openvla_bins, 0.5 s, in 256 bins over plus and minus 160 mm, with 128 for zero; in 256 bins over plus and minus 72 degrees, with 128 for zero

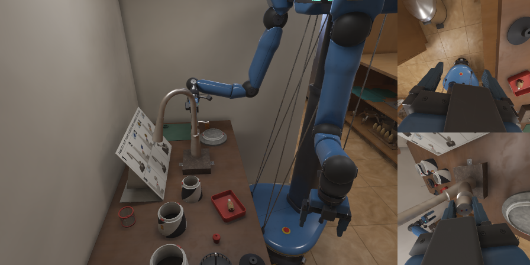R -22 -51 1253, 4 97 -25, 1 25 97, 40. L 373 286 724, 5 86 52, -93 -15 33, 94. Base. Camera 780, -4 -86 -51

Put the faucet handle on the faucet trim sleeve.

129 132 130 128 128 128 82 128 128 128 128 128 128 255 128 128 128
